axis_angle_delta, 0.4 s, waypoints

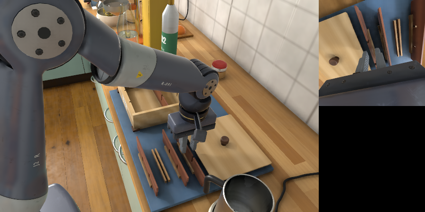R 487 22 976, 0 0 -100, -98 22 0, 20. Camera 184 -292 1499, 41 63 -66, 84 -54 1

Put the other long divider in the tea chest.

position: 0.0 0.1 -1.8; rotation: -0.75 -0.44 0.49 0.1
